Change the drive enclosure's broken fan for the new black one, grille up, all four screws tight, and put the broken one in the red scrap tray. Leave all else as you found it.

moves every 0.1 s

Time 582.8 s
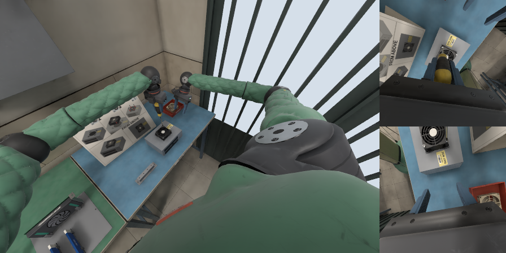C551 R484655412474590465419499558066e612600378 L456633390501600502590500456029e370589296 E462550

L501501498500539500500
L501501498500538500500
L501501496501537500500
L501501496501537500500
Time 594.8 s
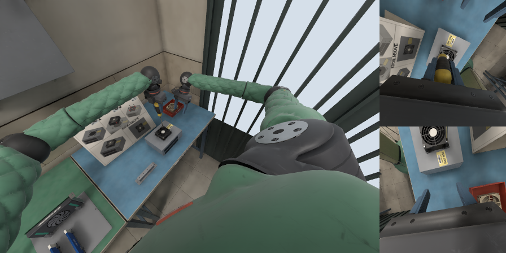C550 R484655412474590465419499558066e612600379 L456633391501600502590499456029e371590296 E462550

L500504498500506500500
L500504498500507500500
L500504498500506500500
L500504498500506500500
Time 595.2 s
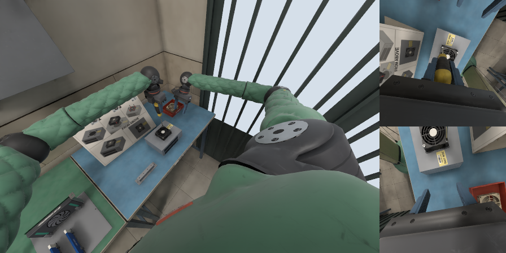C550 R484655412474590465419499558066e612600379 L456633391502600501586499449029e370589296 E462550

L500504498500506500500
L500503496501507500500
L500504496501507500500
L500504498500506500500
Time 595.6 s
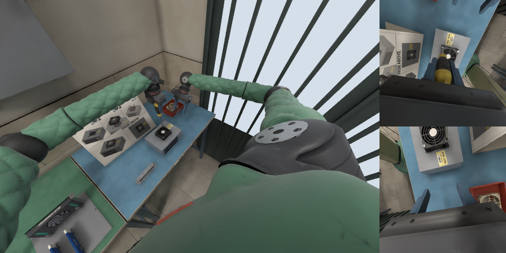C551 R484655412474590465419499558066e612600378 L456633390502600502581500442029e370589296 E462550

L500504499499506500500
L500504498500506500500
L500504498500506500500
L500504498500506500500
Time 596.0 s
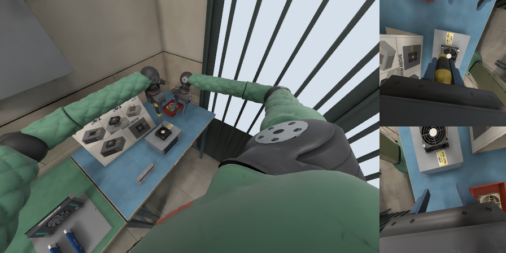C550 R484655412474590465419499558066e612600379 L456633390502600501577499436029e370588296 E462550

L500504498500506500500
L500504496501507500500
L500504496501507500500
L500504498500506500500
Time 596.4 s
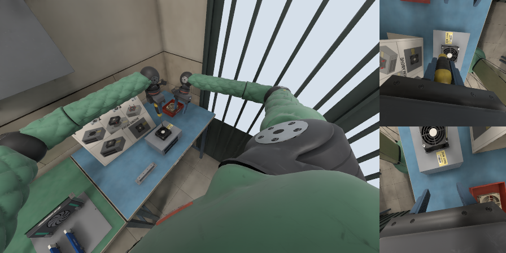C550 R484655412474590465419499558066e612600378 L456633390502600502571500429029e369588296 E462550

L500504499499506500500
L500504498500506500500
L500504498500506500500
L500504498500507500500
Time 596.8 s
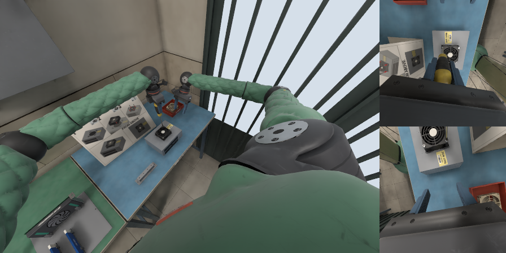C550 R484655412474590465419499558066e612600378 L456633390502600501565499424029e370587296 E462550

L500504498500507500500
L500504496501506500500
L500504496501506500500
L500504498500507500500
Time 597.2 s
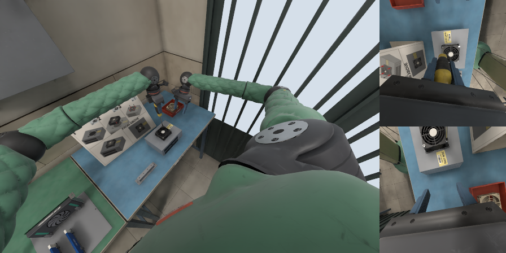C550 R484655412474590465419499558066e612600379 L456633390502600502559500419029e369587296 E462550

L500504499499506500500
L501504498500506501500
L501504498500507501500
L500498498500500500500
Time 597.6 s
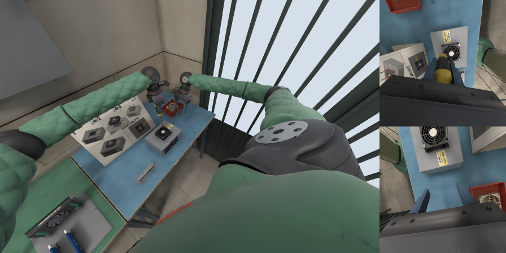C550 R484655412474590465419499558066e612600379 L456633390502600501552500414029e370586297 E462550

hold
hold
L500498498
hold
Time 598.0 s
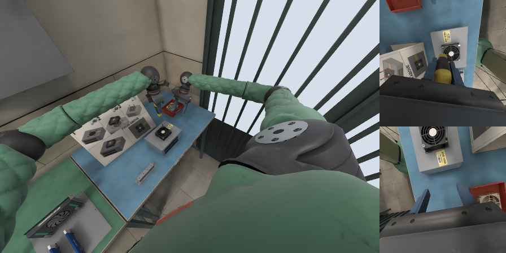C551 R484655412474590465419499558066e613599378 L456633389502600501554499416029e370586296 E462550

hold
hold
L500501499
L500503499
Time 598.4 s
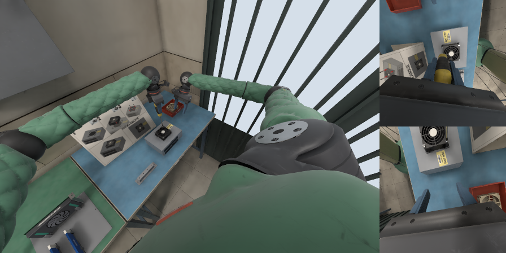C551 R484655412474590465419499558066e612599378 L456633390502600501554500416029e370586296 E462550

L500506498
L500507498
L500507498500504500500
L500506498500508500500
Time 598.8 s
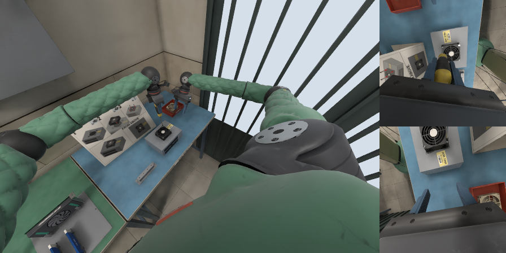C550 R484655412474590465419499558066e612600379 L456634390502600501552500415029e370586297 E462550

L498506498500511499500
L498506498500512499500
L500506498500513500500
L501506497501513501500
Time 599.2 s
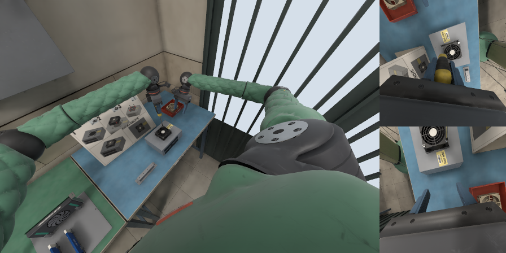C550 R484655412474590465419499558066e612600379 L456633390502600500538499408029e369585297 E462550

L500506497501510500500
L500506498500507500500
L500506498500505500500
L500506498500505500500
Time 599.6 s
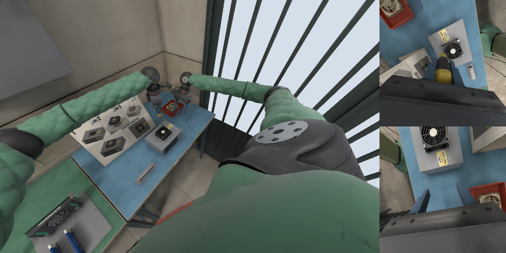C550 R484655412474590465419499558066e612600379 L456633390502600500528500404029e369585297 E462550

L500506498500505500500
L500506498500505500500
L500506497501507500500
L500506497501511500500
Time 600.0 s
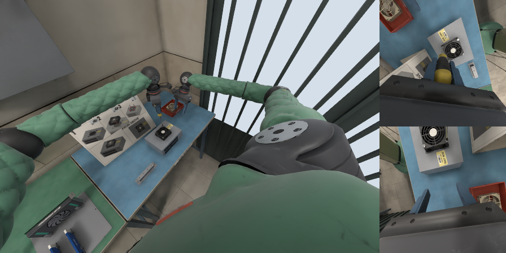C550 R484655412474590465419499558066e612600379 L456633390502600500521500402029e369584297 E462550

L499506498500513500500
L499506498500512500500
L499506498500512500500
L499506497501513500500
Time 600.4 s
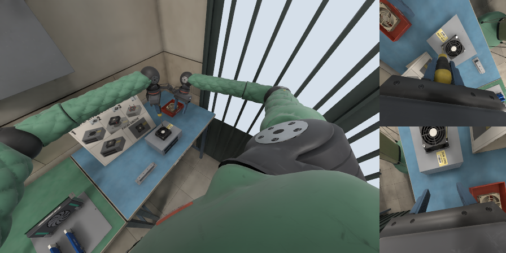C550 R484655412474590465419499558066e612600379 L456633390502600500504500400029e369583297 E462550

L499506497501513500500
L499506498500513500500
L501506498500513501500
L501506498500513501500
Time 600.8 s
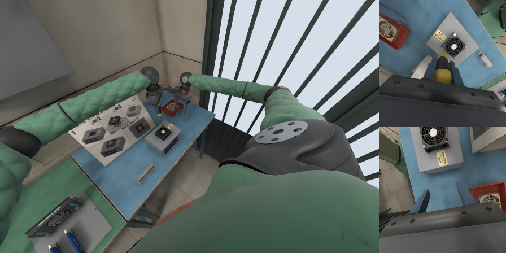C550 R484655412474590465419499558066e612600379 L456634390502600500486500401029e368582297 E462550

L499506499500512500500
L499506497501512500500
L499506497501513500500
L499506497501513500500
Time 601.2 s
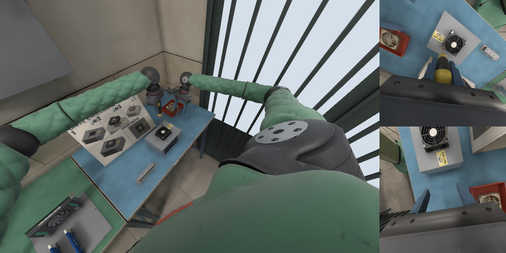C550 R484655412474590465419499558066e612600379 L456634389502600500470500405029e368581297 E462550

L499506498500513500500
L499506499500513500500
L499506499500513500500
L500506497501513501500
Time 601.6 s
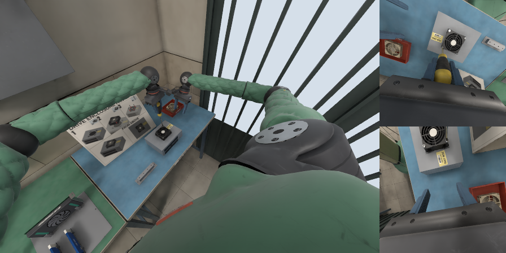C550 R484655412474590465419499558066e612600379 L455633389502600499454500411029e368580297 E462550

L500506497501513501500
L499506497501513500500
L499506497501513500500
L499506497501513500500
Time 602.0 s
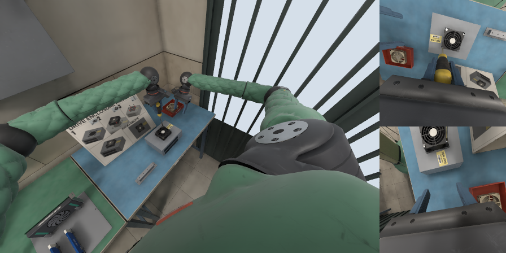C550 R484655412474590465419499558066e612600379 L455634389502600499439501421029e367580297 E462550

L500506499500513501500
L500506499500513501500
L499506499500513500500
L499506497501513500500
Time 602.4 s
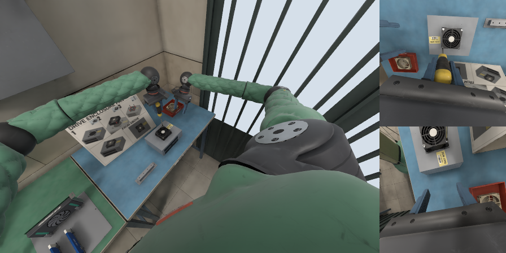C550 R484655412474590465419499558066e612600379 L455634389502600499426500433029e367579297 E462550

L499506497501513500500
L498506497501513500500
L499506499500513500500
L500506499500513501500
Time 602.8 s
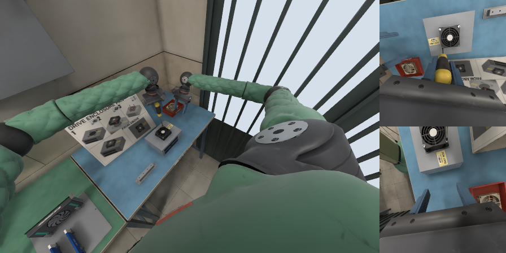C550 R484655412474590465419499558066e612600379 L455634389502600499416501446029e367578297 E462550

L500506499500513501500
L500506498501513501500
L500506498501513501500
L499506498501513500500
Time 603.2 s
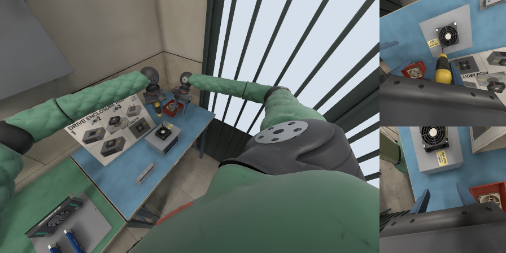C550 R484655412474590465419499558066e612600379 L455634389501600499408500462029e367577298 E462550

L499506498501513500500
L498506498501513500500
L500506498501514501500
L500506498501514501500
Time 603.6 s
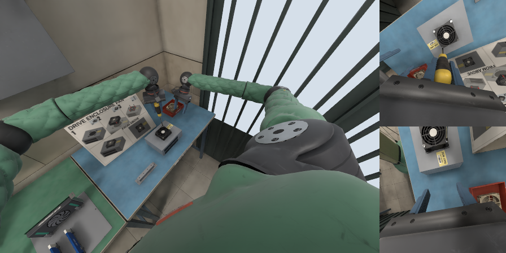C550 R484655412474590465419499558066e612600379 L455634389501600499402501478029e367576297 E462550

L500506498501513501500
L499506499500513500500
L499506499500513500500
L498506498501514500500
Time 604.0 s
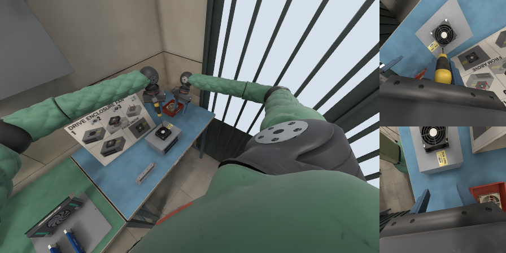C550 R484655412474590465419499558066e612600379 L454634389501600498400501495029e367575298 E462550

L500506498501514501500
L500506498501513501500
L500506498501514501500
L500498498500498500500
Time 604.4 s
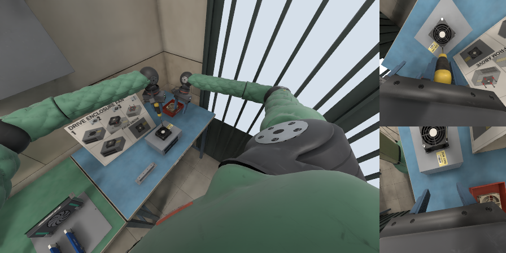C550 R484655412474590465419499558066e612600379 L454634389501600500400501510030e366575297 E462550

hold
hold
hold
hold
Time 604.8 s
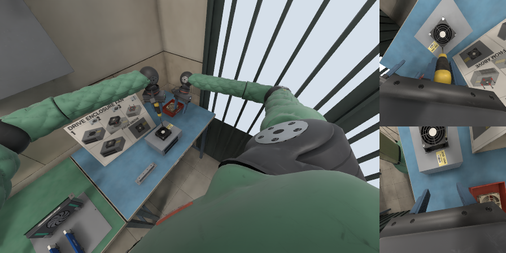C551 R484655412474590465419499558066e613599378 L455633388500600499400500504029e366575296 E462550

L499497498499499499500
L499496498499498499500
L499495498
L500493498
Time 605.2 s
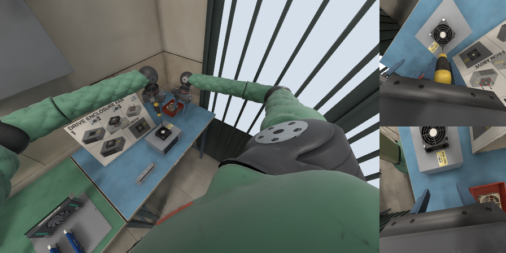C551 R484655412474590465419499558066e613599378 L454633388501600499400501503029e366575296 E462550

L500492498
L500492499500499500500
L499494498500495500500
L499496497500490500500
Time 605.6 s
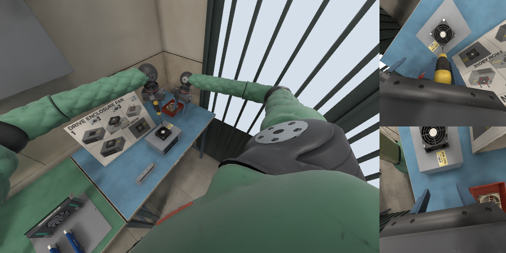C551 R484655412474590465419499558066e612599378 L454630388501600499400501500029e366574297 E462550

L499497496500481500500
L498498495500471500500
L497499493500462500500e503507501
L497499493499454500500
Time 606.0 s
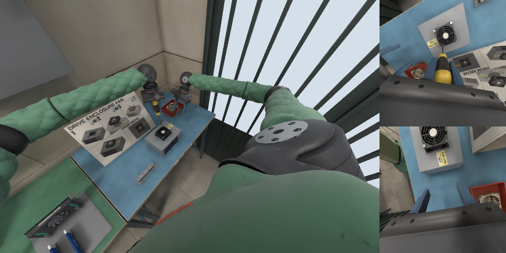C551 R484655412474590465419499558066e612599378 L454630387502600499408501461029e365576295 E462550

L497498493499450500500
L497498493499449500500
L498498493499450501500e503511500
L497499493499449500500
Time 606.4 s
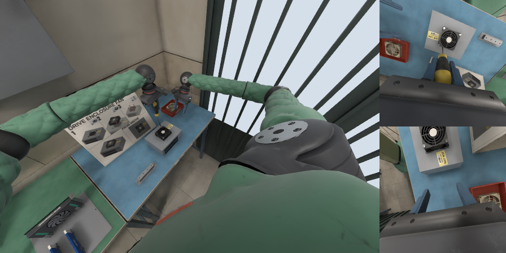C551 R484655412474590465419499558066e613599378 L453630385502600499459500409029e364580294 E462550

L497499494499448500500
L496498493499449500500
L497498492500449500500e503512499
L497499492500449500500
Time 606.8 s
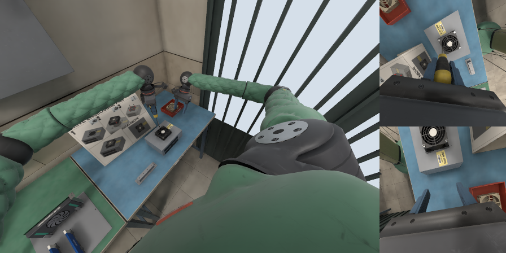C551 R484655412474590465419499558066e613599378 L452630383503600500534499406029e363585291 E462550

L496498494499449500500
L496499494499448500500
L496499494499448500500
L496498494499449500500e505514498
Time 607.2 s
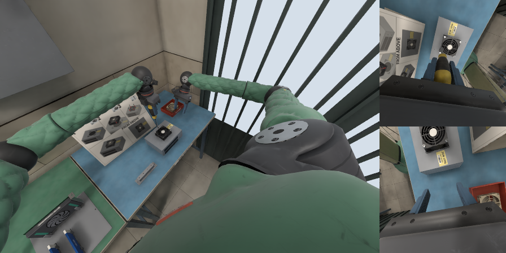C551 R484654412474590465419499558066e613599378 L450629381502600501589498455029e364592289 E462550

L496499493499448500500
L497498492500448501500
L498500492500449501500
L496498493500449500500
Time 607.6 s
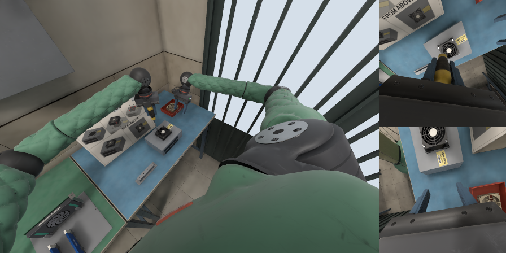C551 R484655412474590465419499558066e613599378 L448630379501600502595499530029e365599286 E462550

L496499494499449500500e507519497
L495499494499449500500e505512498
L496499494499449500500e493486500
L495498493500451500500e482461502
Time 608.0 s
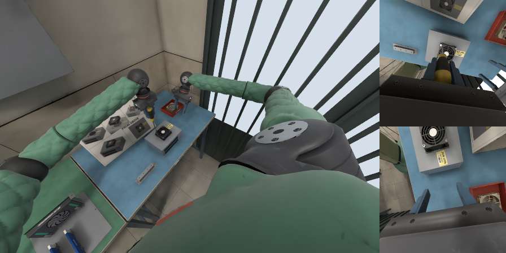C551 R484655412474590465419499558066e612599378 L446631377500600500548500588029e364602284 E462550

L495498494500458500500e486470502
L497499494500466500500
L500499495500477500500
L499498497500485500500
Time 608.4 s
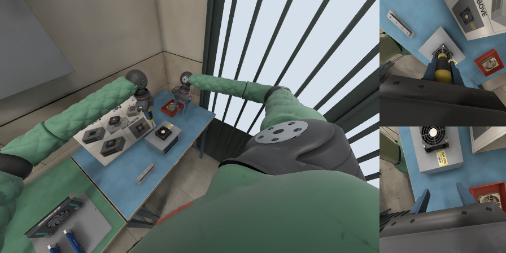C551 R484655412474590465419499558066e613599378 L445630375500600500499500600029e360596284 E462550

L499498498500493500500
L500498498
hold
hold
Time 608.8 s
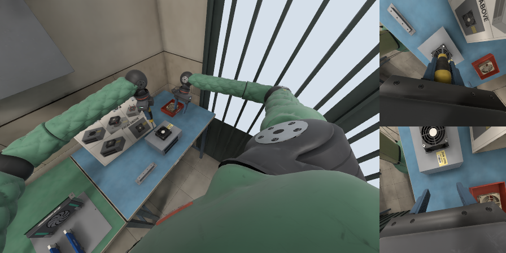C551 R484655412474590465419499558066e613599378 L445630375499600500493500600029e360597283 E462550

L499499500
L499499501
L499499500
hold
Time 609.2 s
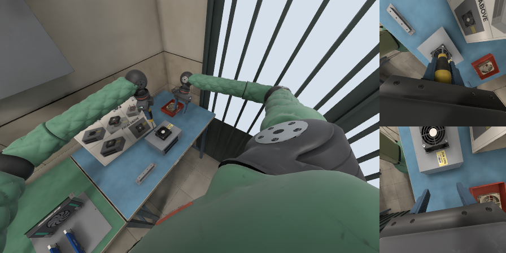C551 R484655412474590465419499558066e613599378 L444631376499600500493500600029e360597283 E462550

hold
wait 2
L500500499
L500502499
L500503499
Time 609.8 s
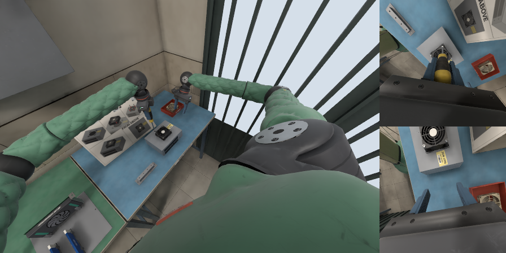C551 R484655412474590465419499558066e613599378 L444632376500600500493500600029e360597283 E462550

L500503498
L500503498
L500502498
hold
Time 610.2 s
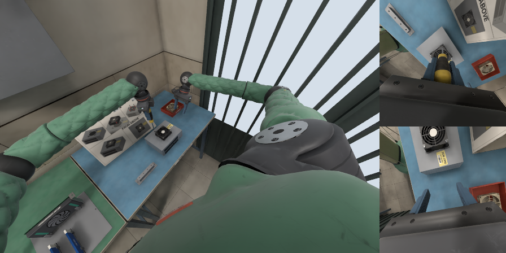C550 R484655412474590465419499558066e613599378 L444632376499600500493500600029e360598283 E462550

hold
hold
hold
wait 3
L500502499500505500500
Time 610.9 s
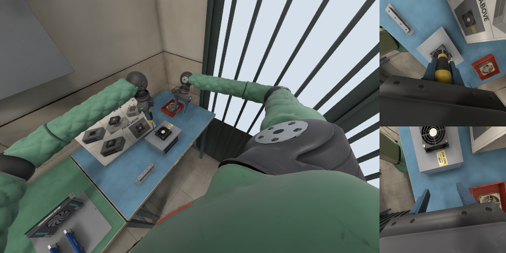C550 R484655412474590465419499558066e612600378 L444632376499600500494500600029e360598283 E462550

L500502499500514500500
L500502498501525500500
L501501498501532500500
L501500498501537500500
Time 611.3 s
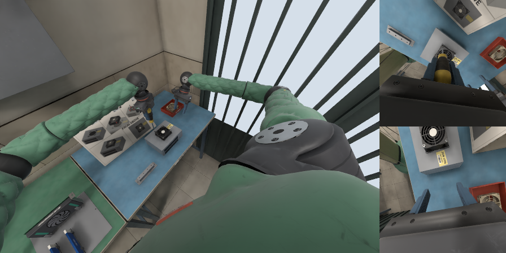C551 R484655412474590465419499558066e612600378 L445633376499600500532500595029e360595284 E462550

L501501497501538500500
L499501499500537499500
L501501499500537500500
L501501499500539500500
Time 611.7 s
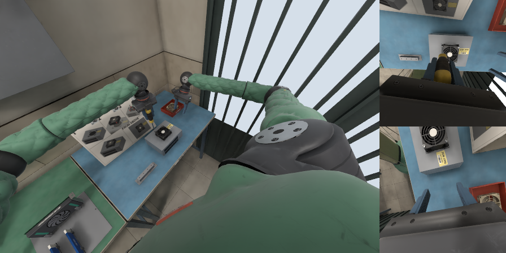C550 R484655412474590465419499558066e613600378 L445633376500600501577500564029e358591284 E462550

L501501497501538500500
L499502497501538499500
L499502499500537499500
L501501498500538500500
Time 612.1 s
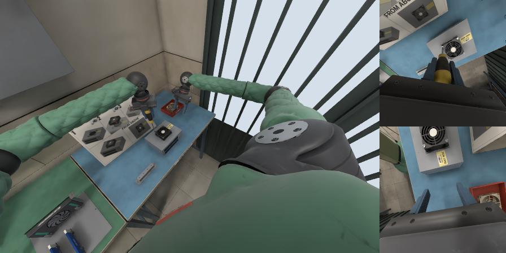C550 R484655412474590465419499558066e613600379 L445633376501600501599499514029e357588285 E462550

L501501497501538500500
L499502497501538499500
L499502498500537499500
L500501498500538500500
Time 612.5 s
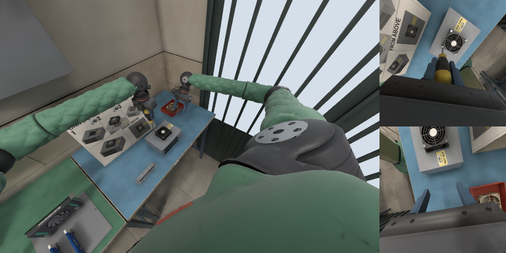C550 R484655412474590465419499558066e613600379 L445633376502600501591499460029e356584285 E462550

L500501498500539500500
L500502498500539500500
L500502497501538500500
L500502497501538500500
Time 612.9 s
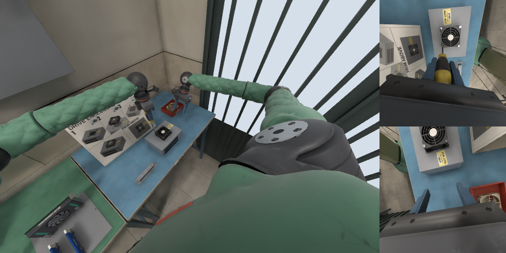C550 R484655412474590465419499558066e612600378 L445633375502600501555499416029e356581285 E462550

L500501498500537500500
L500501498500538500500
L500502498500538500500
L500502497501538500500
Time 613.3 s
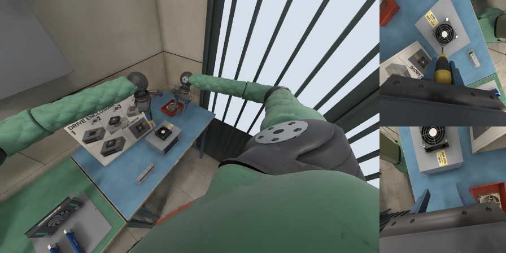C551 R484655412474590465419499558066e613600378 L445633375502600499503499400029e355578286 E462550

L500502497501538500500
L498501498500538499500
L498501498500537499500
L500502499500538500500
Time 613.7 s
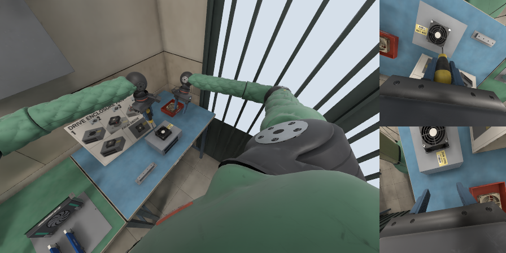C551 R484655412474590465419499558066e613600378 L445633375503600499450500413029e354576285 E462550

L501502498501538501500
L500502498501539500500
L500501497501539500500
L500501499500537500500
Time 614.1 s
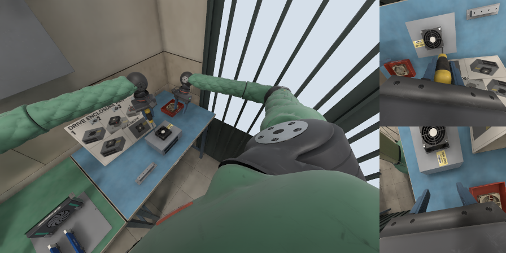C550 R484655412474590465419499558066e613600378 L445633375501600499412500453029e354573286 E462550

L500501499500536500500
L499502499500531499500
L498502498501523499500
L500502497501512500500
